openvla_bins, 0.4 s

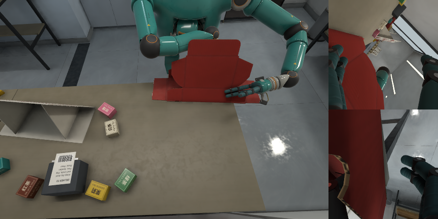R 284 -172 892, 28 76 59, 7 -63 77, 60, tips 0 -39 145, 12 37 147, -12 38 147. L 307 -68 705, -96 26 6, -2 14 -99, 126, tips 0 75 146, 12 -74 146, -12 -71 148. Base. Camera 1491, -4 -51 -86

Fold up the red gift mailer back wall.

128 128 128 128 128 128 91 128 128 128 128 128 128 128 128 128 129 118 132 104 127 130 255 128 128 128 128 128 128 128 126 128 128 128 128
